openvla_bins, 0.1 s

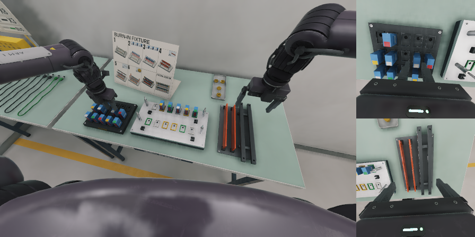R 302 -49 510, 0 54 84, 97 20 -12, 110. L -342 -57 647, 0 54 84, 97 20 -12, 31. Base. Camera 604, 0 -54 -84

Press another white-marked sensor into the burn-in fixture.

128 128 128 128 128 128 255 128 129 129 128 128 128 71 128 128 128
